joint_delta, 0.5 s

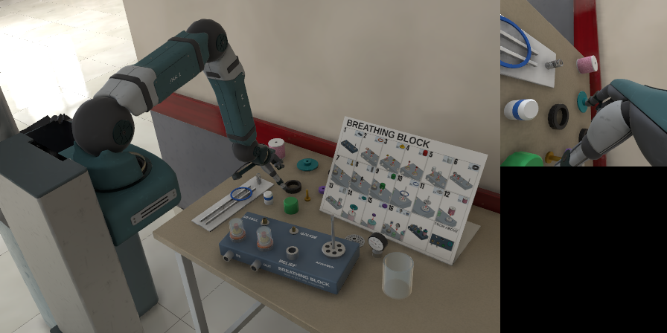R joints -8 75 96 -39 -43, 636 72 91, 36 -37 -86, 75 66 3, 69, tips 15 -11 123, 15 103 125, 6 43 74. Torso joints 904. Base. Camera -354 -816 996, 58 61 -54, 66 -74 -12

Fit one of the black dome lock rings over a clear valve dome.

R498589347533469502t500500500i500502499m500500500
